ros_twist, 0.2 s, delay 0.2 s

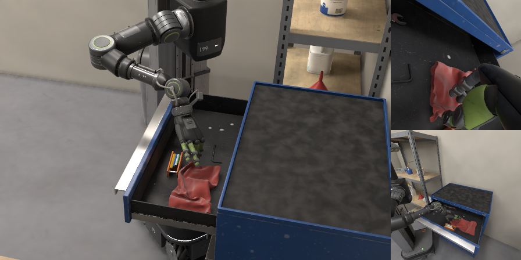R 470 -287 892, 1 -11 -99, 100 -3 2, 24, tips 16 28 113, 25 68 113, 7 69 115, -18 132 87, -40 113 77. Camera 1634 -1031 1976, -68 44 -58, 53 85 2

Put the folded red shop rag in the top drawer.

twist: {linear: {x: -0.027, y: 0.006, z: 0.004}, angular: {x: -0.05, y: -0.21, z: -0.67}}
gripper: {position: 0.024}
thumb: {thumb_x: 0.000, thumb_y: 0.000, thumb_z: 0.000}
index: {index_x: 0.000, index_y: 0.000, index_z: 0.000}
middle: {middle_x: 0.000, middle_y: 0.000, middle_z: 0.000}
ring: {ring_x: 0.000, ring_y: 0.000, ring_z: 0.000}
little: {little_x: 0.000, little_y: 0.000, little_z: 0.000}
